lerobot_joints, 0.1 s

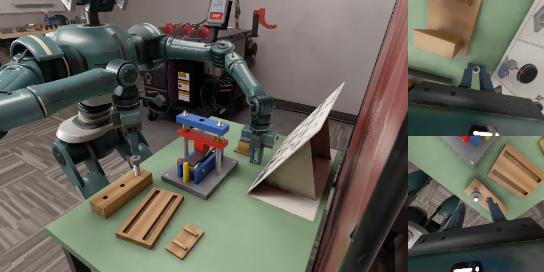R joints 87 49 -82 131 -88 95 -153, 327 -157 144, 0 1 -100, 82 -58 -1, 50. L joints 90 19 -114 60 -78 70 -46, 584 156 12, 0 0 -100, 99 10 0, 16. Torso joints 356. Base. Camera 827 -572 522, -47 74 -49, 84 54 1
{"right_j1.pos": 87.1, "right_j2.pos": 49.4, "right_j3.pos": -82.2, "right_j4.pos": 131.5, "right_j5.pos": -87.5, "right_j6.pos": 95.0, "right_j7.pos": -152.7, "right_grip.pos": 45, "left_j1.pos": 89.7, "left_j2.pos": 19.4, "left_j3.pos": -113.5, "left_j4.pos": 59.6, "left_j5.pos": -78.1, "left_j6.pos": 69.6, "left_j7.pos": -45.9, "left_grip.pos": 15, "t1.pos": 355.6, "forward.pos": 0.0, "left.pos": 0.0, "turn_left.pos": 0.0}

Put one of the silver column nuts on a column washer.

{"right_j1.pos": 87.1, "right_j2.pos": 49.4, "right_j3.pos": -82.2, "right_j4.pos": 131.5, "right_j5.pos": -87.5, "right_j6.pos": 95.0, "right_j7.pos": -152.7, "right_grip.pos": 45, "left_j1.pos": 90.2, "left_j2.pos": 19.6, "left_j3.pos": -113.4, "left_j4.pos": 60.1, "left_j5.pos": -77.9, "left_j6.pos": 70.0, "left_j7.pos": -45.2, "left_grip.pos": 0, "t1.pos": 355.7, "forward.pos": 0.1, "left.pos": 0.1, "turn_left.pos": 0.0}
